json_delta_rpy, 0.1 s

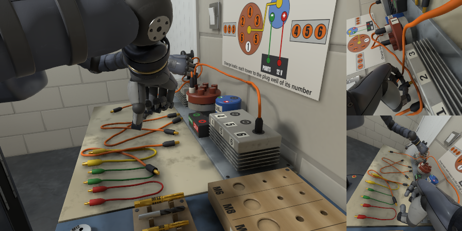R 390 -308 144, -16 6 -99, 34 94 0, 12, tips 17 28 107, 17 66 108, 6 43 74, -10 40 66, -22 39 60. L 648 193 117, 83 39 -40, -42 91 0, 4, tips 19 -33 107, 18 -57 109, 7 -45 62, -10 -44 56, -22 -42 51. Base. Camera 372 -721 321, 18 91 -37, 98 -21 -6

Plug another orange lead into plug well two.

{"left": {"position": {"x": -0.9, "y": -1.0, "z": -0.9}, "grip": 0.00}}
